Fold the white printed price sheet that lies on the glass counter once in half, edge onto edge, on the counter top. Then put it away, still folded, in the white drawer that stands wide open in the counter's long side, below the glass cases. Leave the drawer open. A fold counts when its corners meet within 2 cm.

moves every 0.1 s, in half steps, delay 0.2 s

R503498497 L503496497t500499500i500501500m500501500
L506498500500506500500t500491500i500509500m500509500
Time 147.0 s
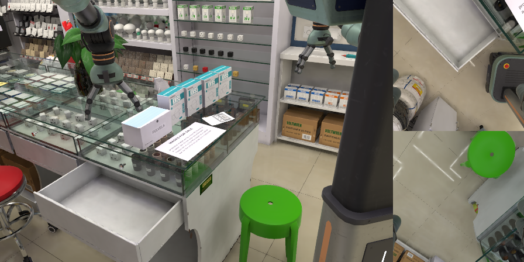C528 R613600556500600500402500479126t500425646i512574647m488574647e630557480 L433598468500600500598500521126t500575645i512426647m488426647e443496402

R501498498 L514500505500514500500t500488500i500512500m500512500
L528506517500526500500t500489500i500511500m500511500
L542512531502542501500t500492500i500511500m500511500
L552518540502554501500t500494500i500511500m500511500
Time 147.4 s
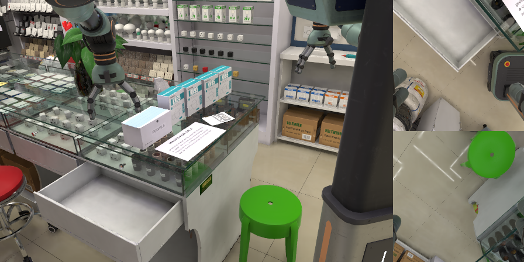C528 R613599556500600500402500479126t500425646i512574647m488574647e630557480 L435598470501600500599500511109t500563646i512438647m488438647e446509398

L558520546499560502500t500494500i500511500m500511500
L560520550499562502500t500494500i500511500m500511500
L562520551500564500500t500493500i500504500m500504500
L560520547502562501500t500492500i500504500m500504500
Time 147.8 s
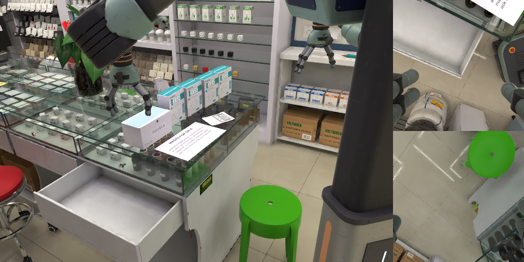C528 R613599556500600500402500479126t500425646i512574647m488574647e630557480 L446603480500600500595500469088t500556646i512451647m488451647e459536402

L560522547502564501500t500492500i500504500m500504500
L558522546500564500500t500501500i500502500m500502500
L559522548500564500500t500494499i500509499m500509499
L560522550500564500500t500497500i500502500m500502500
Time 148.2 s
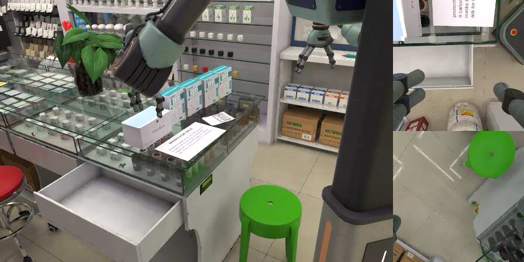C528 R613599556500600500402500479126t500425646i512574647m488574647e630557480 L458608491500600500572500430076t500548646i512455647m488455647e473552412

L559520548502564501500t500496500
L557520547502562501500t500496500i500502500m500502500
L558522546500564500500t500499500i500499500m500499500
L558520546500564500500
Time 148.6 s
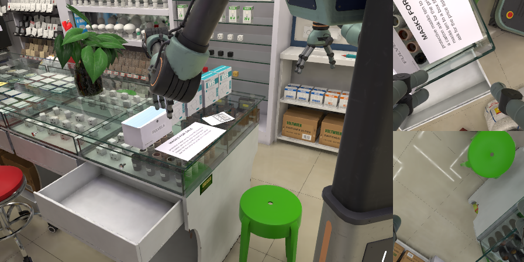C528 R613600556500600500402500479126t500425646i512574647m488574647e630557480 L470613502500600500533500405069t500544646i512459647m488459647e488560424

L559520548502564501500
L557520550502562501500
L559522548500564500500i500499500m500499500
L556520546500562500500
